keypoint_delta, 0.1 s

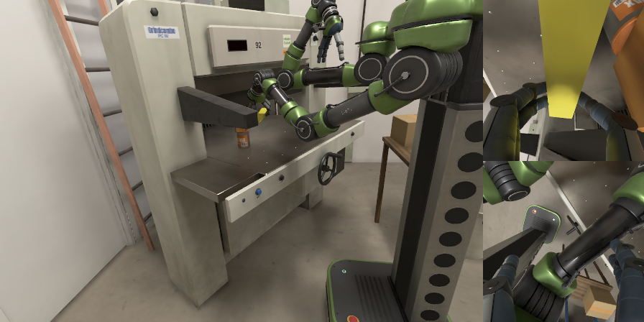R 378 -6 1069, -1 100 0, -23 0 97, 126, tips 0 -75 146, 12 74 147, -12 74 147. L 89 227 1270, 24 81 54, -91 0 41, 34, tips 0 25 145, 12 -26 147, -12 -26 146. Camera 1314, -4 36 93, 99 11 0

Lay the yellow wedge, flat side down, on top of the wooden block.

R500500500500500500500500500 L470442507494500495472501517t500476491i500519494m500522493
